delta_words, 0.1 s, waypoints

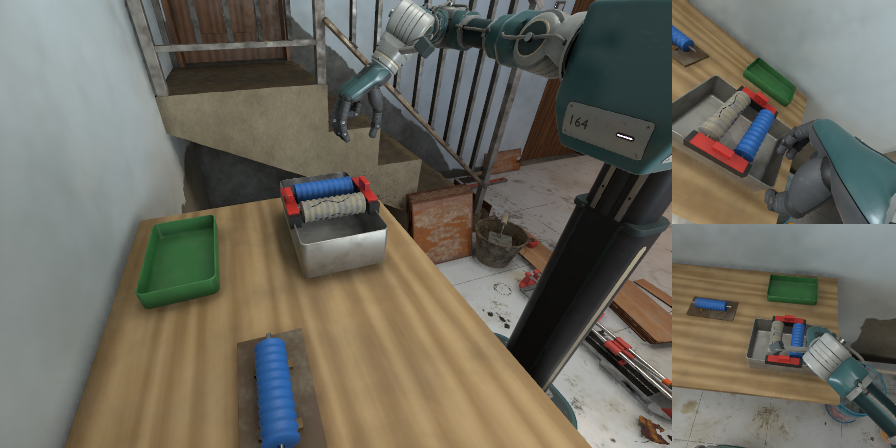R 47 231 673, 0 100 0, -96 0 -28, 47, tips 15 15 124, 24 76 126, 6 78 125, -10 40 67, -22 39 60. Camera 432, -1 57 82, 100 1 0

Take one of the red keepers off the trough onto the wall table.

R right 4 down 28 near 64 tipaway 0 close 20t500511500i500492499m500490500r500500500l500500500
